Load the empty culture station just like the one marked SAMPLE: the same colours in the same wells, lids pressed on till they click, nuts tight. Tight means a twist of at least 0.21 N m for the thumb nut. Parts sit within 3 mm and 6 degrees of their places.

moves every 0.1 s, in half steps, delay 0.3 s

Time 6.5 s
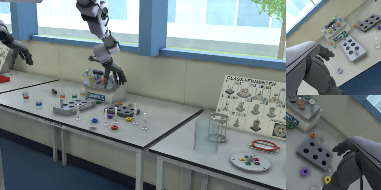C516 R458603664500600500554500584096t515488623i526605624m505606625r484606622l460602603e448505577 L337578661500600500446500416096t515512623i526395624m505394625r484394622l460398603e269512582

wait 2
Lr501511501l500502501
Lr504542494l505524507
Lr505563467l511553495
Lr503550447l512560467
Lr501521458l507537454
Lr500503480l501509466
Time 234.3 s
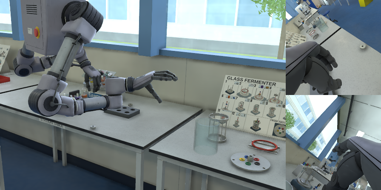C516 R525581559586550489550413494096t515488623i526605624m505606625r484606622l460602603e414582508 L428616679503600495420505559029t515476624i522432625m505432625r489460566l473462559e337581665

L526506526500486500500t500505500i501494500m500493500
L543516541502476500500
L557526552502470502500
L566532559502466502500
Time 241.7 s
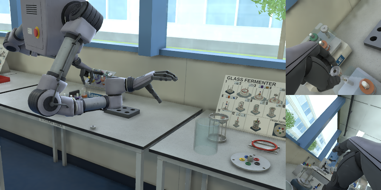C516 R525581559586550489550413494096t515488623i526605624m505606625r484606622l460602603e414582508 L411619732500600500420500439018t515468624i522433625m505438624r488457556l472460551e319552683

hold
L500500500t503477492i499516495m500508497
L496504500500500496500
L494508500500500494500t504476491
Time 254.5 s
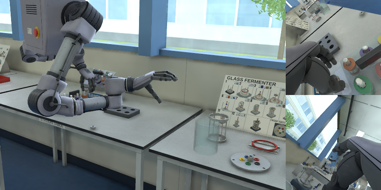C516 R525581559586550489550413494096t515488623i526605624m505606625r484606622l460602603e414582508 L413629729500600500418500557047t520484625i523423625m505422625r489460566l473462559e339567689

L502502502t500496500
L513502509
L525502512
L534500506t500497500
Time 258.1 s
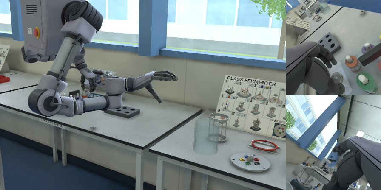C516 R525581559586550489550413494096t515488623i526605624m505606625r484606622l460602603e414582508 L413629730500600500418500557051t515488625i523423625m505422625r489460566l473462559e340567689

L534500504t500496499
L537500492t500494499
L528500478t501493500
L516500467t502492500
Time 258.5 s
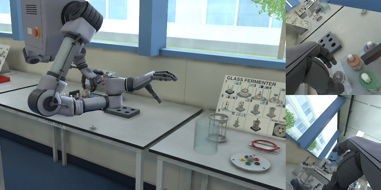C516 R525581559586550489550413494096t515488623i526605624m505606625r484606622l460602603e414582508 L415629732500600500418500557050t515488625i523423625m505422625r489460566l473462559e344569689

L499500460t504492500
L487502461t506494500
L482504467
L486504475t504502501
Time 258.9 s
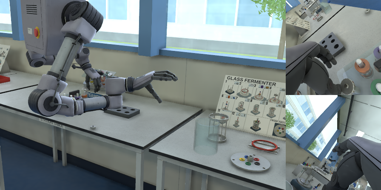C516 R525581559586550489550413494096t515488623i526605624m505606625r484606622l460602603e414583508 L421629729500600501418500557047t511485624i523423625m505422625r489460566l473462559e347573687

L477500488t500504500
L464500502t499505500
L459502519t498504500
L465502536
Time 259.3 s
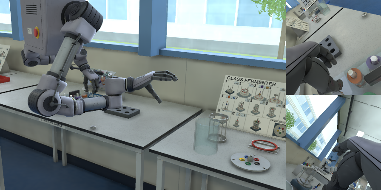C516 R525581559586550489550413494096t515488623i526605624m505606625r484606622l460602603e414582508 L418630722500600500418500557041t517479624i523423625m505422625r489460566l473462559e341571685

L487502545
L503502546
L506500530
L497500514500492500500
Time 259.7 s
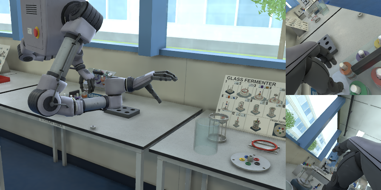C516 R525581559586550489550413494096t515488623i526605624m505606625r484606622l460602603e414582508 L412630724500600500418500557046t516483624i523423625m505422625r489460566l473462559e335564688

L492500503500456502500
L494500502502418502500
L496500500502402500500
L500500498500404498500
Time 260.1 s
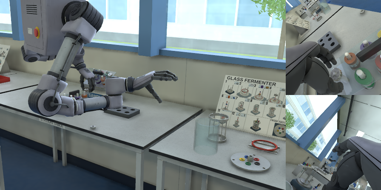C516 R525581559586550489550413494096t515488623i526605624m505606625r484606622l460602603e414582508 L411630732500600500416500555046t515484624i523423625m505422625r489460566l473462559e339566690

L502500496500410498500
L504500496502408498500
L504500496502408498500
L504500498502400498500
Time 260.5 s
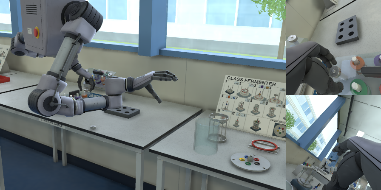C516 R525581559586550489550413494096t515488623i526605624m505606625r484606622l460602603e414582508 L410630733498600500400498496046t515484624i523423625m505422625r489460566l473462559e325557686

L502500500502394500500
L502500500502390500500
L502498500504390500500
L502498500502388502500
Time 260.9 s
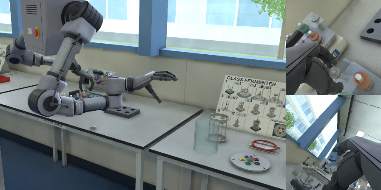C516 R525581559586550489550413494096t515488623i526605624m505606625r484606622l460602603e414582508 L410630732500600499425499433046t515484624i523423625m505422625r489460566l473462559e325569672

L502498500502404502500
L502498500502444502500
hold
L498500498500496502500
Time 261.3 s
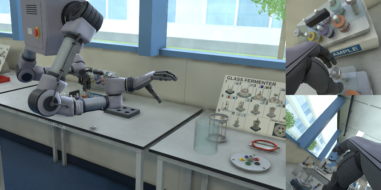C516 R525581558586550489549413494096t515488623i526605624m505606625r484606622l460602603e414583508 L410630732501600499496499400046t515484624i523423625m505422625r489460566l473462559e346589655

hold
L502500500
Lt500498500i500502500m500502500
Lt500495500i500505500m500504500
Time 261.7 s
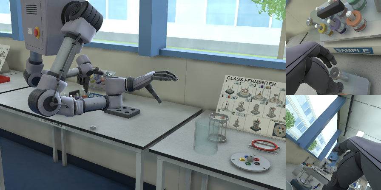C516 R525581559586550489550413494096t515488623i526605624m505606625r484606622l460602603e414582508 L410630732500600500520500402046t515484624i523423625m505422625r489460566l473462559e355593653

Lm500504500
Lt500496500i500505500m500504500
Lt500496500i500505500m500504500
Li500505500m500504500
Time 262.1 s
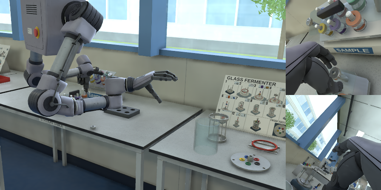C516 R525581559586550489550413494096t515488623i526605624m505606625r484606622l460602603e414582508 L411630732500600500521500402042t515482624i523425625m505424625r489460566l473462559e356593653

Lt500496500i500505500m500504500
Lt500496500i500505500m500504500
Lt500496500i500505500m500504500
Lt500496500i500505500m500504500
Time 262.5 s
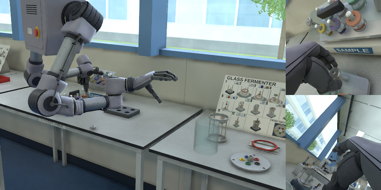C516 R525581559586550489550413494096t515488623i526605624m505606625r484606622l460602603e414582508 L411630732500600500520500402031t515477624i522432625m505430625r489460566l473462559e356593653

Lt500501500i500500499m500504501
Li500499500m500504501
Lt500496499i500503499m500501499
Lt502477494i499513497m500508496r500500498l500500499
Lt503465487i498519494m500514493r500500497l500500497
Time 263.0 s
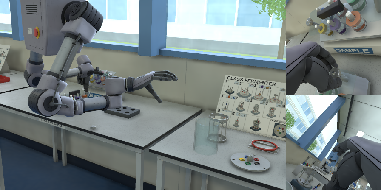C516 R525581559586550489550413494096t515488623i526605624m505606625r484606622l460602603e414582508 L411630732500600500520500402024t515475625i522435625m505436626r489460566l473462559e356593653

Lm500515493r500500497
L500500500t503467486i498519493m500516493r500500497l500500498
Lt504466486r500500497l500500498
L500500500500508500500t504465485i498520492m500517492r500500497l500500498
L500500500500532500500t504465484r500500497l500500498
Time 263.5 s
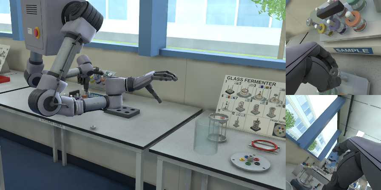C516 R525581559586550489550413494096t515488623i526605624m505606625r484606622l460602603e414582508 L411630732500600500521500402020t515471624i522437625m505437625r489460564l473462557e356593652

L498500500500552500500t505462482i498522491m500518491r500499497l500499498
L498500500500560500500t505461481m500519491r500499497l500499498
L498500502500558500500t506457477i498524489m500521489l500499498
L498500502500556500500i498525489r500499498l500499498
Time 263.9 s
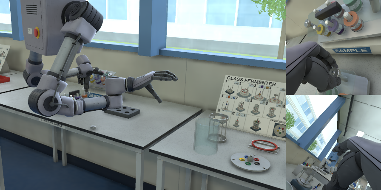C516 R525581559586550489550413494096t515488623i526605624m505606625r484606622l460602603e414582508 L411630732500600500511500401019t515471624i522437625m505437625r489460560l473462554e353592653

L498500502500556500500
L498500502500558498500r500499499l500499499
L500498502500558498500
L500498502500556500500
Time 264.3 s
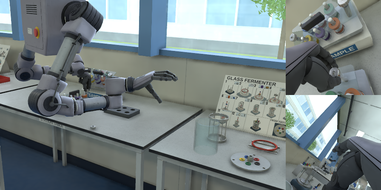C516 R525581558586550489550413494096t515488623i526605624m505606625r484606622l460602603e414582508 L411630732499600500470500405019t515471624i522437625m505437625r488458557l472461552e338585658

L500498502500556500500
L500498502500558500500
L500498502498558498500
L500498502498558498500
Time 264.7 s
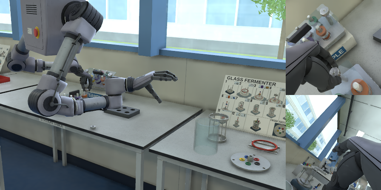C516 R525581559586550489550413494096t515488623i526605624m505606625r484606622l460602603e414582508 L411630732499600500434500425018t517471624i522437625m505437625r488457556l472460551e327574668

L500498500500554500500t500457477m500519491
L502498500500540500500
L502498500500526500500
L500500500500494500500
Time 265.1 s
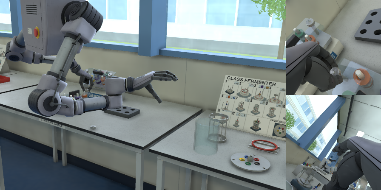C516 R525581559586550489550413494096t515488623i526605624m505606625r484606622l460602603e414582508 L410630732500600500410500457018t520470624i522437625m505439624r488457556l472460551e323562678

Lt497457477m500518491
hold
L500500500
Lt497457477
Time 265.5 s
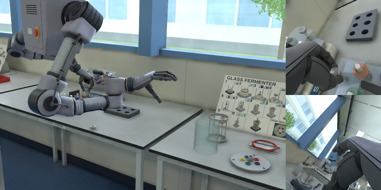C516 R525581559586550489550413494096t515488623i526605624m505606625r484606622l460602603e414582508 L410630732500600500404500472018t521470624i522437625m505439625r488457556l472460551e323559682

Lt498470488i499517494m500512494
Lt499493498i500504499m500503499
Lt500501500i500499500m500501500
Lm500499500
Lt499500500
Li500499500m500499500
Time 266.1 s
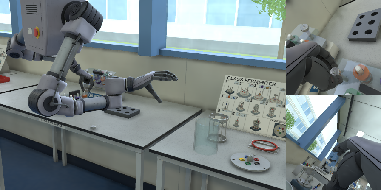C516 R525581559586550489550413494096t515488623i526605624m505606625r484606622l460602603e414582508 L411630732500600500405500468019t520471624i522436626m505438625r488457556l472460551e323559681

Lt499502500i500497500m500497500
Lt498506499i501493499m500492499r500501504l500501503
Lt496508499i501493499m500490499r500502506l500501504
Lt496505500i500496500m500494500r500502508l500501504
Lt497501501l500501504
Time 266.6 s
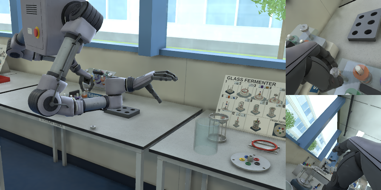C516 R525581559586550489550413494096t515488623i526605624m505606625r484606622l460602603e414582508 L411630732500600500405500469026t520474624i522433626m505434625r488458556l472460551e323559681

Lm500501501r500500504l500501504
L502496498t500498500r500500502l500501504
L504482496t500499500
L513470489500504500500
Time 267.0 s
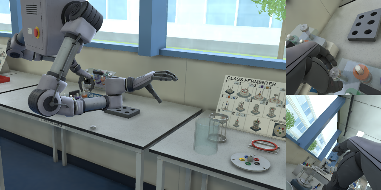C516 R525581559586550489550413494096t515488623i526605624m505606625r484606622l460602603e414582508 L410630732500600500405500469038t515480624i523427625m505427625r489460564l473461556e323559681

L530464472500510500500
L549468453500516500500
L564480438500522500500
L575490431500526500500
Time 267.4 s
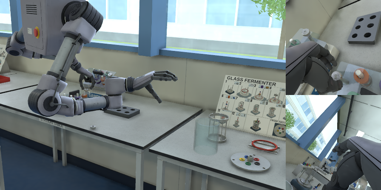C516 R525581559586550489550413494096t515488623i526605624m505606625r484606622l460602603e414582508 L412626731500600500405500470036t515479625i523428625m505428626r489460566l473462560e322556683

L575498433500524500500
L566502442500522500500
L547508457498516500500
L530510472498510500500
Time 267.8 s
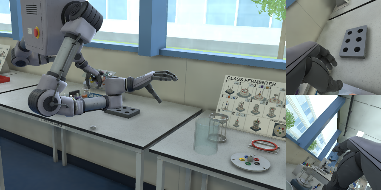C516 R525581559586550489550413494096t515488623i526605624m505606625r484606622l460602603e414583508 L426621717500600501401500487036t515479625i523428625m505428626r489460566l473462560e330570676

L513508487
L504504496500502500500
hold
hold
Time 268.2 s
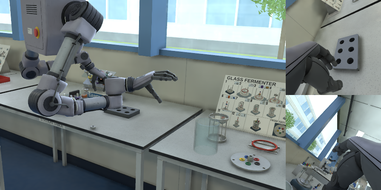C516 R525581559586550489550413494096t515488623i526605624m505606625r484606622l460602603e414583508 L436623709500600500400500497036t515479625i523428625m505428626r489460566l473462560e345585665

B499499500
B492496500
B481490500
B469484500
B460478500
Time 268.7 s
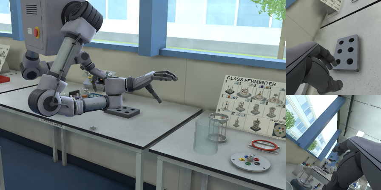C516 R525581559586550489550413494096t515488623i526605624m505606625r484606622l460602603e414582508 L436623709500600500400500497036t515479625i523428625m505428626r489460566l473462560e346586664

B451474500
B446471500
B443469501
B444470501
